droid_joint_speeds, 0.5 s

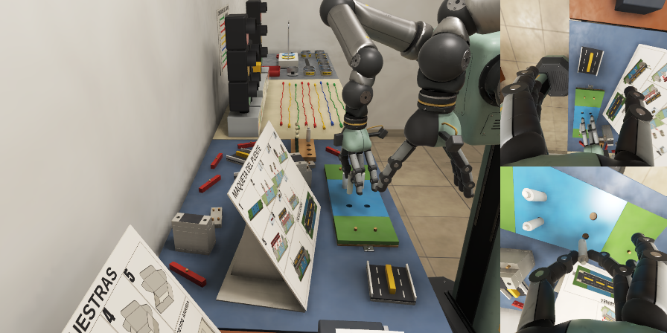R joints 113 1 -108 111 -66 16 91, 390 56 112, -1 -1 -100, -31 95 -1, 10, tips 0 -15 144, 23 78 145, 0 12 146, -23 78 145. L joints 8 131 4 131 -69 37 -48, 349 401 265, 0 0 -100, 100 -8 0, 126, tips 0 76 145, 23 -74 147, 0 -74 147, -23 -74 147. Torso joints 629. Base. Camera 676 1082 636, -1 -90 -43, -100 2 -3

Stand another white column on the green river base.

[-0.11, -0.07, -0.08, -0.06, 0.04, -0.11, -0.01, 1.00, 0.000, 0.000, 0.000, 0.000, 0.000, 0.000, 0.000, 0.000, 0.000, 0.000, 0.000, 0.000, 0.00, -0.01, 0.00, 0.00, 0.00, -0.01, 0.00, 0.00, 0.000, 0.000, 0.000, 0.000, 0.000, 0.000, 0.000, 0.000, 0.000, 0.000, 0.000, 0.000, 0.003, 0.000, 0.000, 0.000]
